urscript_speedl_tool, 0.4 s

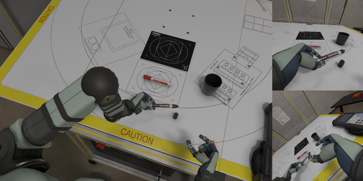R 192 710 203, -46 23 86, 88 24 41, 25, tips 13 13 104, 13 64 105, 5 37 63, -8 34 55. L 72 869 402, 79 61 -10, -11 -2 -99, 6, tips 14 -25 104, 13 -50 105, 5 -37 54, -9 -36 48. Camera 944, 0 88 48, 100 0 0

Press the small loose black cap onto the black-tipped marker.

speedl(in_tool([-0.060, -0.002, 0.057, -0.08, 0.19, 0.13]), a=5) # right
rq_move(188) # right
set_thumb([0.000, 0.006, 0.000]) # right
set_index([0.000, -0.001, 0.000]) # right
set_middle([0.000, 0.000, -0.002]) # right
set_ring([0.000, 0.000, 0.000]) # right
speedl(in_tool([0.028, 0.016, -0.002, -0.42, 0.06, 0.36]), a=5) # left
rq_move(255) # left
set_thumb([0.000, -0.019, -0.007]) # left
set_index([0.003, 0.018, -0.007]) # left
set_middle([0.000, -0.003, -0.004]) # left
set_ring([0.000, 0.000, 0.000]) # left
